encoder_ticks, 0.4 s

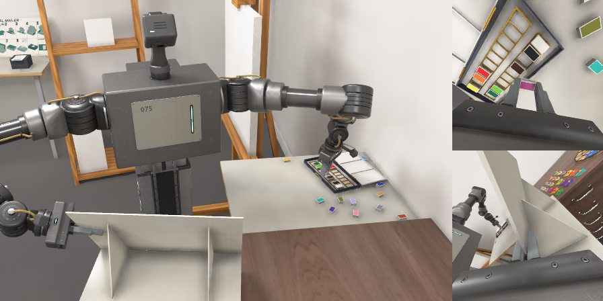R joints 83 82 -103 125 -11 31 -84, 418 -247 1065, 18 95 -27, 81 -30 -50, 3. L joints 100 49 116 113 49 -1 -36, 77 637 855, -15 -4 -99, 53 -85 -5, 29. Torso joints 756. Base. Camera 1306 -180 1798, -82 26 -51, 30 95 0
2991,2976,878,3465,1927,2405,1097,3,3189,2609,3364,3336,2608,2038,1636,29,756,0,0,2048

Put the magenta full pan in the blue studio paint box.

2987,2977,877,3465,1939,2410,1096,0,3129,2647,3367,3204,2605,2041,1417,24,755,0,0,2048
